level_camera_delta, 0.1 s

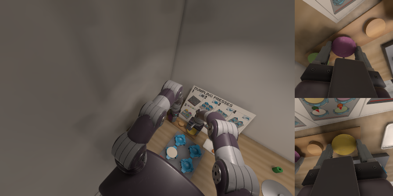R 349 842 397, 0 100 0, 75 0 -66, 69. L 212 843 516, 0 100 0, 6 0 -100, 69. Base. Camera 880, 0 76 65, 100 0 0

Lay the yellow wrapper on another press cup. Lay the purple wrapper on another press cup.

R501488499500500500497 L501486498500500500497 B500500500
